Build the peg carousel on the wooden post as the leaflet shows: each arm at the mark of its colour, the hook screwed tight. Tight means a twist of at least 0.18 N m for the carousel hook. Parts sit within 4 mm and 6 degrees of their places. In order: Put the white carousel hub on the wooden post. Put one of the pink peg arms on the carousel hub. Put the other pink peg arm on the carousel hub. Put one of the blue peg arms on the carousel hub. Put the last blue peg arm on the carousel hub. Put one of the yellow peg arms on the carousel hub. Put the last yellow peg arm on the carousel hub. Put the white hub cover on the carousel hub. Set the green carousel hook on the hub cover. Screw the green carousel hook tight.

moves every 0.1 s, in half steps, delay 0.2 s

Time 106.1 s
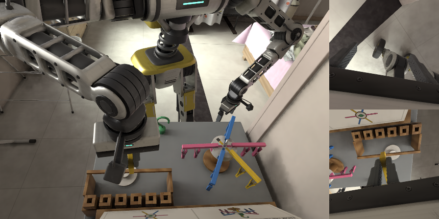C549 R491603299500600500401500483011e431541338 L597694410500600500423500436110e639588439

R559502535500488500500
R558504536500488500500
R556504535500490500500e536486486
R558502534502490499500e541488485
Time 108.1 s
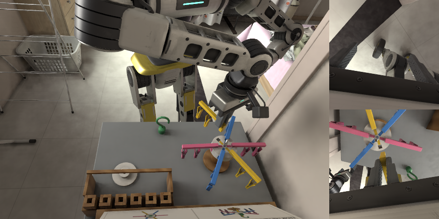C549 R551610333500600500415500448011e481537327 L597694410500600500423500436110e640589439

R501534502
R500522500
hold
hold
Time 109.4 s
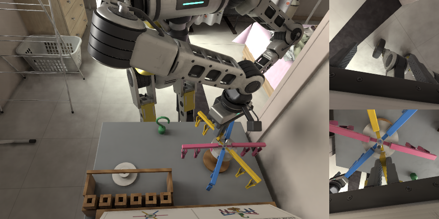C549 R553621333500600500415500447011e485543326 L597694410500600500423500436110e640589439

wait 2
R498500501
R498502501
R499504498
R499506498
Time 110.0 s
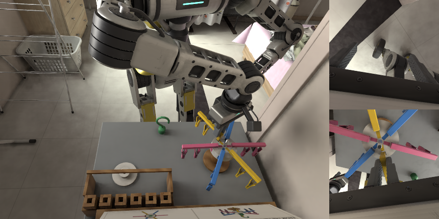C549 R553622334500600500415500447011e485544326 L597694410500600500423500436110e640589439

R500506500
R500506500
R500504500
hold
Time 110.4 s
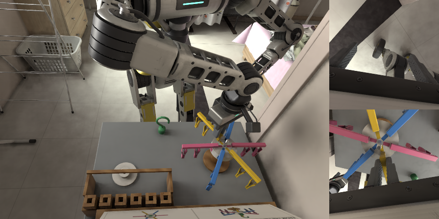C549 R552623333500600500415500447011e485544326 L597694410500600500423500436110e640589439

hold
hold
R500502500
hold
R500506500
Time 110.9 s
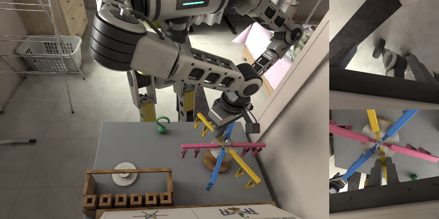C549 R552624333500600500415500447011e485544326 L597694410500600500423500436110e640589439

R500508500
R500510500
R501510502
R500510500
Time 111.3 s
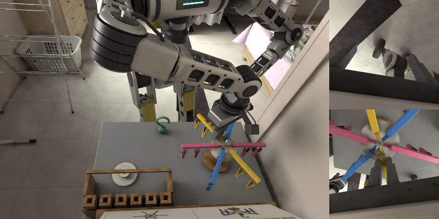C549 R552625333500600500415500447011e485545326 L597694410500600500423500436110e640589439

R500512500
R500510500
R500508500
R500508500
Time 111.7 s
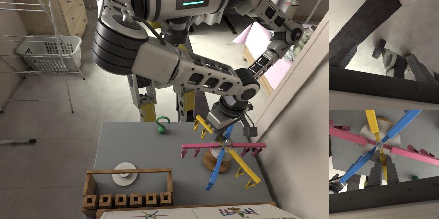C549 R553627334500600500415500447011e486546326 L597694410500600500423500436110e640589439

hold
R500508500
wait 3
R500506500
R500504500
R500502500502500499514
R500502500502500499511
hold
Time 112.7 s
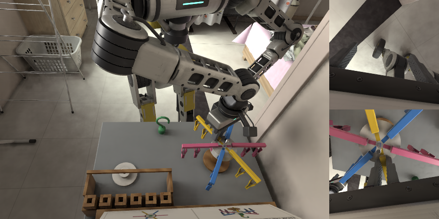C549 R553627334500600500415500447011e486547326 L597694410500600500423500436110e640589439

R499502498
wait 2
R499494498
R499482498
R497464499500502500500
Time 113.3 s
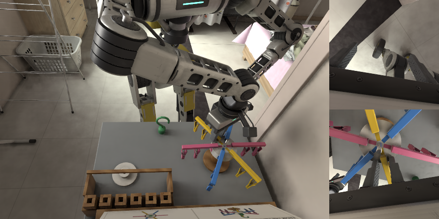C549 R553627334501600501415501447022e485547326 L597694410500600500423500436110e640589439

R492452498500502500504
R477454494500506500500
R462464489500510500505
R445480486500514500500
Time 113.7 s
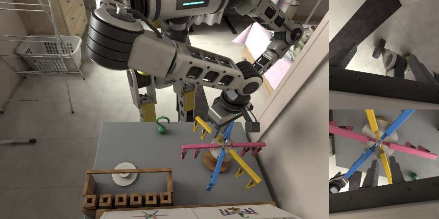C549 R552622333501600501415501447023e483543326 L597694410500600500423500436110e640589439

R433494482500516500506e436484501
R427500481501516502500e430490503
R425500480501518502505e430496506
R424502479500518500500
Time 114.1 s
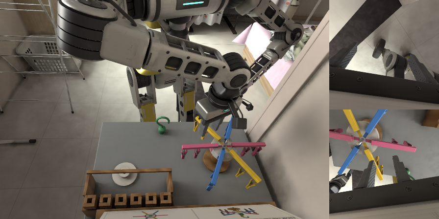C549 R541616330501600500410501456037e471539326 L597694410500600500423500436110e640589439

R422504477500516500503
R424508479499516503500
R426514479499516503500
R429516480500516500500
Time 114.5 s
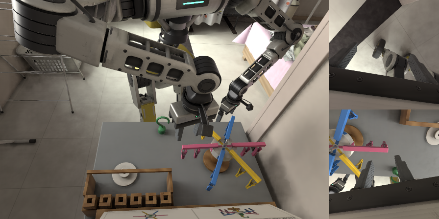C549 R524616326501600500405501467045e455539328 L597694410500600500423500436110e639588439

R428520478500514500503
R428522478500514500500
R428524478501514502500
R428522478501514502500e446512531
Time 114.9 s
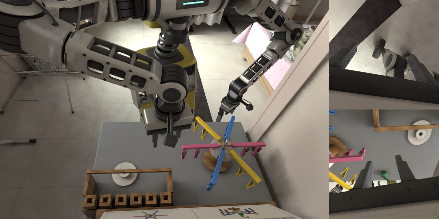C549 R511619322501600500403501478048e440543332 L597694410500600500423500436110e639588439

R430522477500514500500e452510532
R432524478498514501500e452520532
R439530480498512501503e461530528
R451544484500508500500e474528519
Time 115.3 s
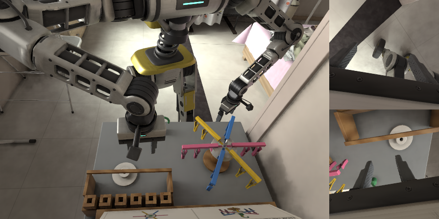C549 R493624317501600501401501489048e428546339 L597694410500600500423500436110e640589439

R467556490500504500500
R481560493
R489558498
R496544498
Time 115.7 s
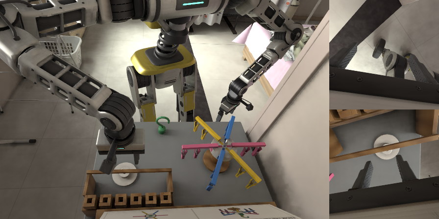C549 R482633313501600500400501496051e422552343 L597694410500600500423500436110e640589439

R499526498
R500512500
hold
hold
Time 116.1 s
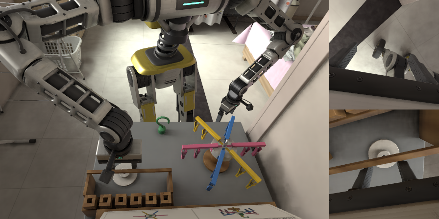C549 R481643313500600500400500496051e424554342 L597694410500600500423500436110e640589439

hold
R500502500
R502508499500500500496
R502516499
R502522499
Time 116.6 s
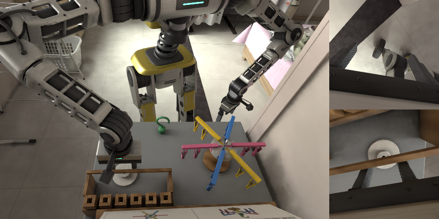C549 R481644313500600500400500496051e424554342 L597694410500600500423500436110e640589439

R500524500
R500524500500500500497
R501518502
R500510500
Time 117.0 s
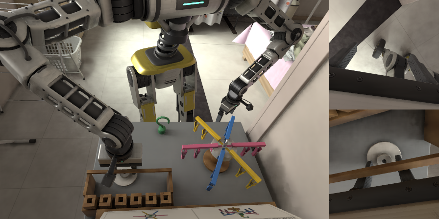C549 R481648312500600500400500496047e426556340 L597694410500600500423500436110e640589439

R500504500
hold
hold
hold
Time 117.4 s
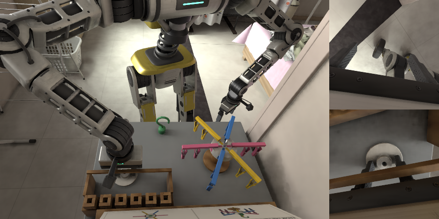C549 R481650313500600500400500496044e427557340 L597694410500600500423500436110e640589439

R500500500500500500460
R500500500500500500460
R500500500500500500460
R500500500500500500490
R500500500500500500490
R500500500500500500490
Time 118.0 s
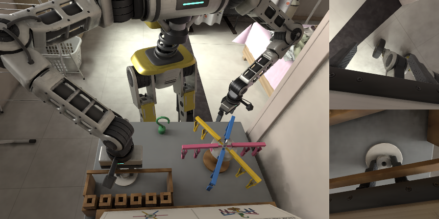C549 R481650313500600500400500496031e427557340 L597694410500600500423500436110e640589439

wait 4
R499492503
R500482507
R499470520500498500500
R499462532500496500500
R502454535500492500500
R509448532500486500500
